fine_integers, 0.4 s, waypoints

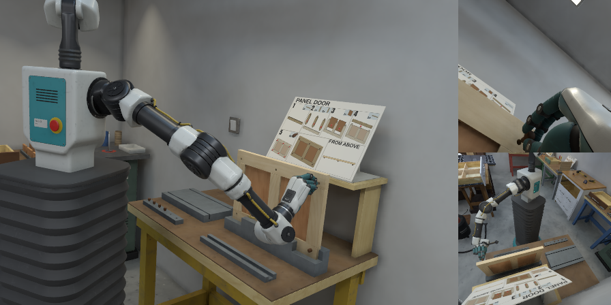R 247 -741 299, 86 -50 4, -3 2 100, 2, tips 15 37 124, 25 56 126, 6 52 125, -10 43 56, -22 42 51. Base. Camera -958 -892 607, 92 34 -19, 36 -93 8
24743,-74103,29868,13819,7906,8235,160,1483,3745,12394,2488,5566,12602,602,5244,12472,-1032,4310,5565,-2190,4171,5106,0,0,0

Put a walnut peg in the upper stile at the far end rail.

25528,-74567,29815,13830,7913,8230,0,1828,5045,11921,2135,4301,12098,606,5078,12431,-1045,4337,5514,-2149,4168,5120,8,-4,-1
